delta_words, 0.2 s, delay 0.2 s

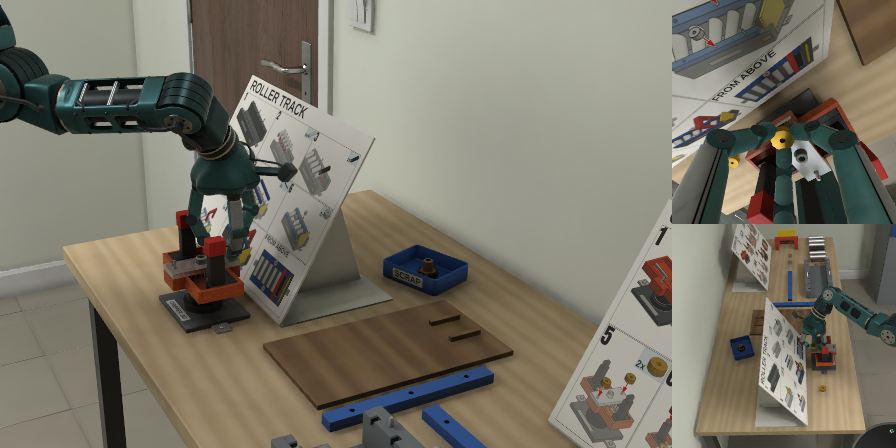R -153 550 1241, 0 100 0, -60 0 -80, 19, tips 0 -19 152, 15 9 152, -15 9 152. Base. Camera 646, 0 38 92, 100 -1 0

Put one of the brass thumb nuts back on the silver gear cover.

R away 1 ccw 8 open 3t500498500i501501500m499500500 B500500500
